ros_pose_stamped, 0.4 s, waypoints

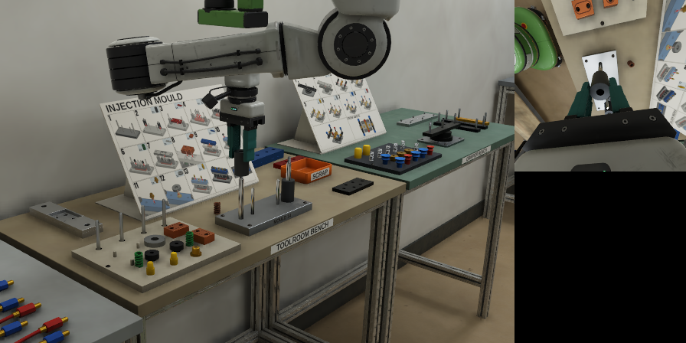R 695 -138 178, 0 0 -100, 100 -1 0, 33. Base. Camera -242 898 570, 62 -72 -30, -75 -66 2
pose: {position: {x: 0.6952, y: -0.1376, z: 0.1782}, orientation: {x: 0.709, y: 0.705, z: -0.002, w: 0.001}}
gripper: {position: 0.0334}
base: {forward: 0.0000, left: 0.0000, turn_left: 0.000}

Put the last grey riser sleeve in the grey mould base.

pose: {position: {x: 0.6960, y: -0.1376, z: 0.1273}, orientation: {x: 0.709, y: 0.705, z: -0.002, w: 0.001}}
gripper: {position: 0.0226}
base: {forward: 0.0001, left: 0.0001, turn_left: 0.000}
